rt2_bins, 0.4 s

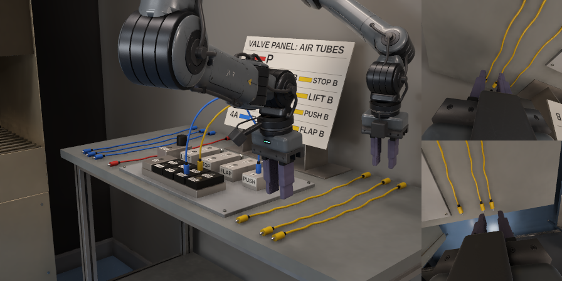R 142 -19 112, 8 8 -99, 71 -71 0, 28. L 399 229 102, 9 15 -98, -85 52 0, 28. Base. Camera 116 -1017 472, -11 96 -25, 99 11 -1

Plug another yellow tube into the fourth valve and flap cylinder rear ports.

0 135 134 113 103 153 127 178 139 144 116 177 99 108 179 128 128 128
